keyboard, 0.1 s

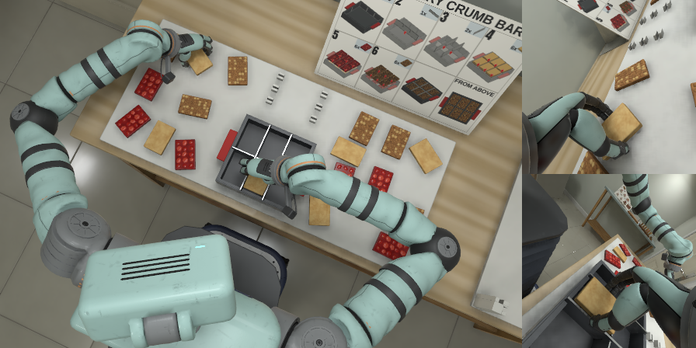R -4 1041 185, 0 100 0, -91 0 41, 47, tips 12 9 105, 18 68 105, 3 69 105. L -165 1086 500, 0 100 0, -82 0 -57, 49, tips 13 -8 105, 18 -70 105, 4 -70 105. Base. Camera 1112, 0 98 18, 100 0 0

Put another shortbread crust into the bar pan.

R> z2 thumb 0 -1 0 index 0 1 0 middle 0 1 0 L> r2 x2 thumb 0 1 0 middle -1 -2 0
